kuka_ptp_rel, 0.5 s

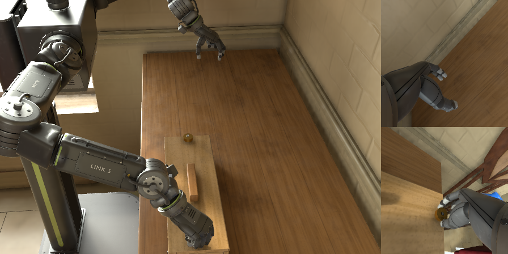R joints 46 103 -69 98 74 -34 37, 406 -602 113, 1 1 -100, 89 -45 0, 7, tips 1 26 104, 25 54 106, 6 38 58, -8 35 52, -18 34 46. L joints 100 45 -100 120 59 -71 75, 510 112 193, 0 0 -100, -99 12 0, 60, tips 12 -3 104, 20 -75 106, 6 -76 105, -8 -34 55, -18 -33 50. Torso joints 742. Base. Camera 349 -1167 893, 6 78 -62, 100 -7 0

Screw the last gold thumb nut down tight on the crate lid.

R: PTP_REL {A1 0.01, A2 0.03, A3 0.02, A4 0.08, A5 -0.08, A6 -0.04, A7 0.09}
R: GRIP(0.0)
R: SET_thumb({thumb_x 7.1, thumb_y -1.0, thumb_z -1.9})
R: SET_index({index_x -5.2, index_y 1.1, index_z 0.0})
L: PTP_REL {A1 0.00, A2 0.07, A3 0.00, A4 0.02, A5 0.00, A6 0.03, A7 -0.03}
L: GRIP(59.9)
